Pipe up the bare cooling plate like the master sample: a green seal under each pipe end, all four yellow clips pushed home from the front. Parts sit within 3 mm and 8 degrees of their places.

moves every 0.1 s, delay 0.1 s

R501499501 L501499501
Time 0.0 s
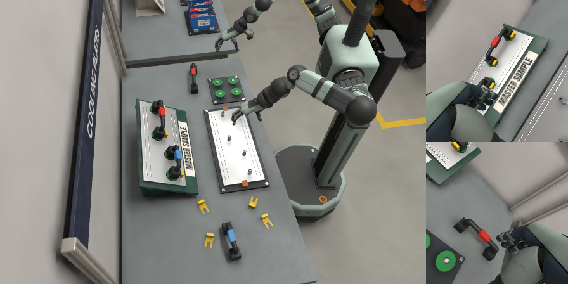C553 R519743575500600500400500502081t513490603i518589604m503589605r489590602e594666612 L534734456500600500600500498080t513510603i518411604m503411605r489410602e613679416

hold
Ri501500500r500491501
Rm501500500r500464495
Ri502500500m502500500r502446473
Rr502455456
Rr502478459
Rr501496477
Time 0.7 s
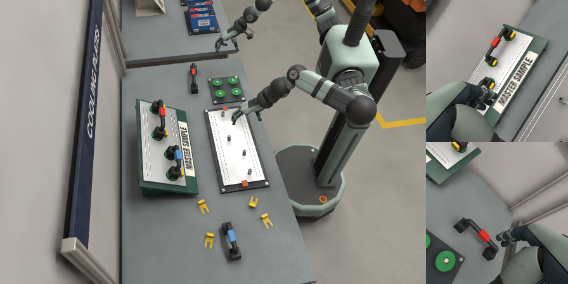C553 R519743575500600500400500502081t513490603i520589604m505589605r491534570e594666612 L534734456500600500600500498080t513510603i518411604m503411605r489410602e612679416

hold
Rr500500497
B501504503
B504515510
B507529520
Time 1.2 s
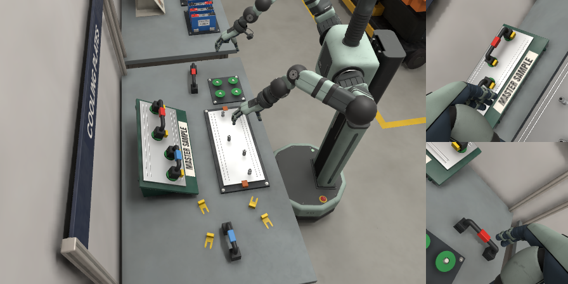C553 R519743574500600500400500502081t513489603i520589604m505589605r492533556e594666611 L534734456500600500600500498080t513510603i518411604m503411605r489410602e613679416

B510541529
R500499490 B512549535
B513552537
B512552536
B510545531
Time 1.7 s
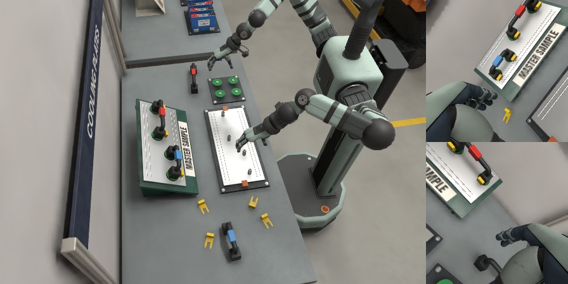C553 R509743537500600500400500491081t513489603i520589604m505589605r491533555e580666583 L536735421500600501600500509080t513510603i518411604m503411605r489410602e620679390

B508534524
B505520515
hold
hold
hold
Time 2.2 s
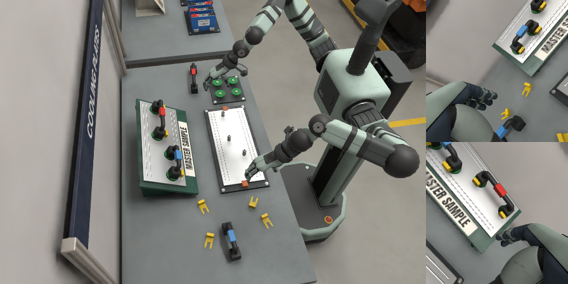C553 R506743510500600501401500484081t513489603i520589604m505589605r491533555e573666563 L542734396500600501599500516080t513510603i518411604m503411605r489410602e626678373

hold
hold
hold
hold
hold
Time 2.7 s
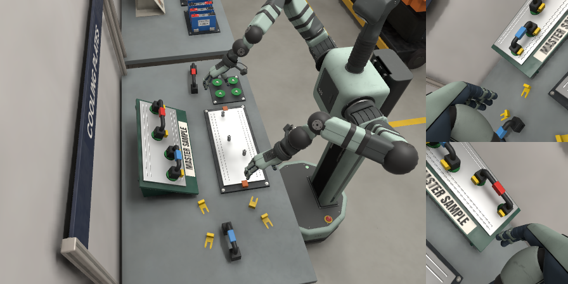C553 R506743511500600500401500484081t513489603i520589604m505589605r491533555e573666562 L541734397500600500599500516080t513510603i518411604m503411605r489410602e626679373

hold
R501503510t500503501i500495501m500497500 L500500496
R501507517t500506501i500492501m500494500 L499502487
R501512529t500509501m500491500 L498504476
R502517541i500495500m500494500 L497504468
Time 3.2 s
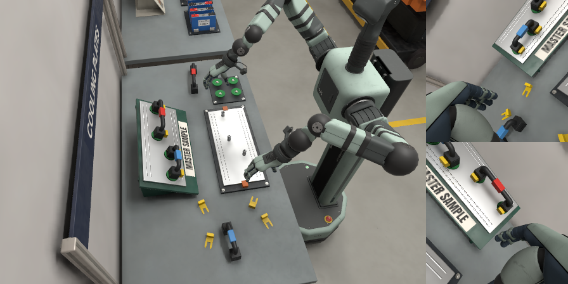C553 R506745515500600500401500484081t513492604i520584605m505587605r491533555e573667565 L541735395500600500599500516080t513510603i518411604m503411605r489410602e627680372

R502523549t500505500i500495500m500495500 L496505462
R502526552t500501500i500499500m500499500 L495506460
R502527553t500509501i500496501m500495500 L494505463
R503527553t500502500i500499500m500499500e513528539 L495503469
R503526551t500503500m500498500 L498501478
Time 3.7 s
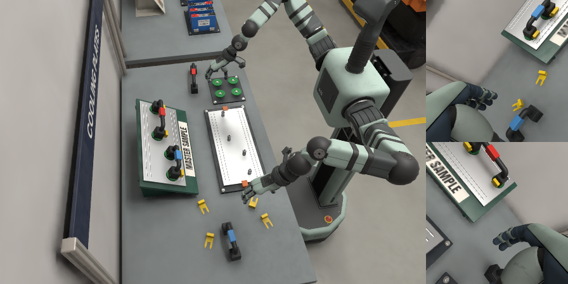C553 R507757539500600500401500484066t513500605i520578606m505580605r491533555e578676584 L538738376500600501599500516080t513510603i518411604m503411605r489410602e628686369

R504526550t500511500i500494500m500495500r500501498 L500501486
R503527548t500499500i500501500m500499500r500501500 L501500494
R501530547i500501500r500500501 L501500498
R500529539
R500526528
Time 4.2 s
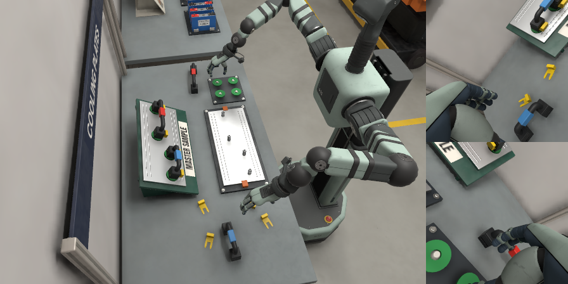C553 R508772565500600500401500484058t513505605i520576606m505576605r491534555e587691600 L537739368500600500599500516080t513510603i518411604m503411605r489410602e628687368

R501521515
R502516505
R502508500
hold
hold
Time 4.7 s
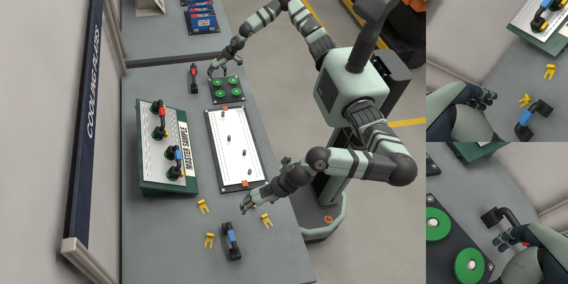C553 R508782573500600500401500484062t513502605i520577606m505577605r491534556e587697603 L536739368500600500599500516080t513510603i518411604m503411605r489410602e628687368

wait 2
L502499500
R502499500
L502499501
hold
R501499500
hold
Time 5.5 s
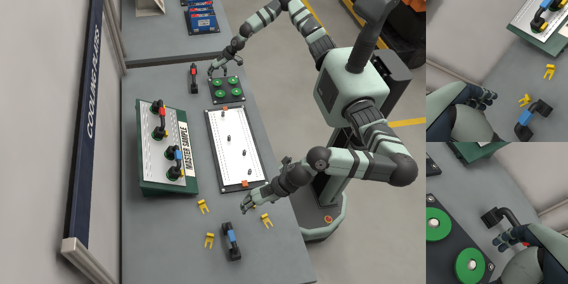C553 R508782573500600500401500484062t513502605i520577606m505577605r491534556e587697603 L537738369500600500599500516080t513510603i518411604m503411605r489410602e628687368

R500502499
R500507498
R500512497
R500517497
R500518498
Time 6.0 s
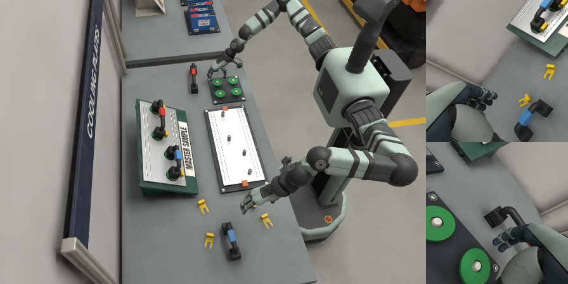C553 R508786572500600500401500484062t513502605i520577606m505577605r491534556e585697602 L537738369500600500599500516080t513510603i518411604m503411605r489410602e628687368

R500515499
R501510500
R501504500
hold
hold
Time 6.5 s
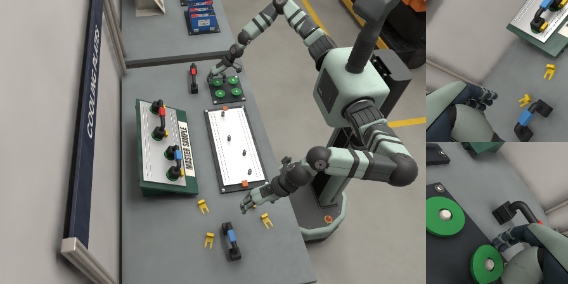C553 R507792571500600500401500484062t513502605i520577606m505577605r491534556e582699600 L537738369500600500599500516080t513510603i518411604m503411605r489410602e628687368

hold
Rt500502500i500498500m500497500
R501501500t500505500i500494500m500493500
Rt500509500i500491500m500495500
Rt500504500i500496500m500495500
Rt500503500i500496500m500495500
Rt500503500i500497500
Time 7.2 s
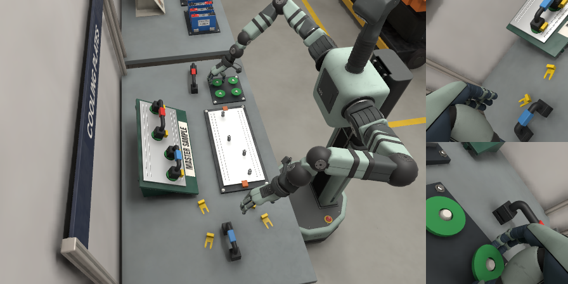C553 R507792571500600500401500484049t513508605i520570606m505570605r491534556e581700600 L537738369500600500599500516080t513510603i518411604m503411605r489410602e628687368

R502495500
R502487500t500501500i500500499m500499500e506499504
R502480496t500506499i500498499m500497499r500500498e506496503
R502477489499499500500t500510499i500496500m500495499e503490499
R503479476500497500500t500511499r500500497
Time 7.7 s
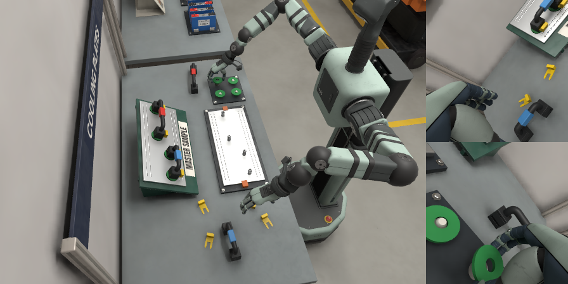C553 R508785569500600499401500484046t513509605i520568605m505568605r491534554e584698601 L537738369500600500599500516080t513510603i518411604m503411605r489410602e628687368

R505481462500496500500t500512499i500493500m500493499
R507484450500495500500t501512499r500500498
R509488445500492500500r500500498
R510491444500490500500r500500498
R509492444500490500500
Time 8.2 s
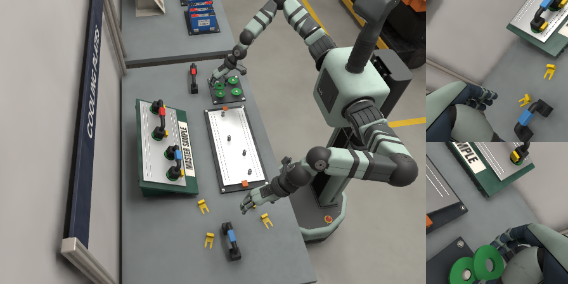C553 R510778547500600500404500474045t513510605i520567605m505567605r491534552e578690594 L537739369500600500599500516080t513510603i518411604m503411605r489410602e628687368

R508493445500491500500r500500498e477490468
R507495446500492500500
R507500451499494500500
R507504460499496500500t501511499i499495499r500501498
R505508474
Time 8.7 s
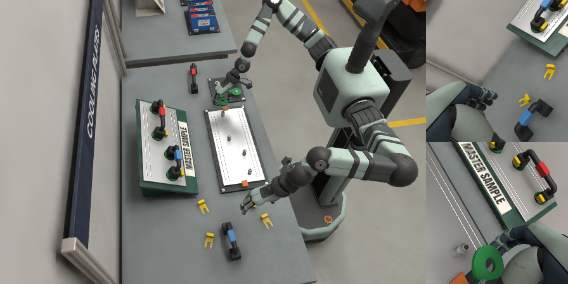C553 R513777517500600500408500460045t513510605i520567605m505567605r491534549e564684574 L537739368500600500599500516080t513510603i518411604m503411605r489410602e628687368

R503511488500499500500
R502510498r500501499
Rt500512499
Ri500494500r500501499
R501499501
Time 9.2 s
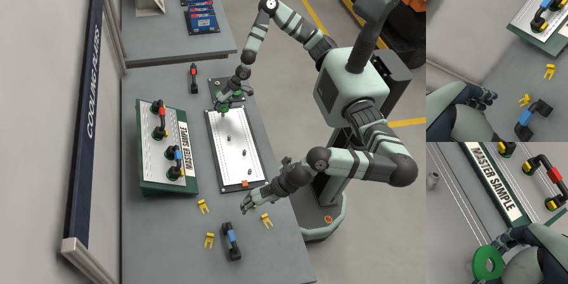C553 R514781513500600500409500459045t513510605i520567605m505567605r491535547e561685570 L537738369500600500599500516080t513510603i518411604m503411605r489410602e628687368

hold
R500501499
R500504498501500501500
R500508497
R499511497501500501500
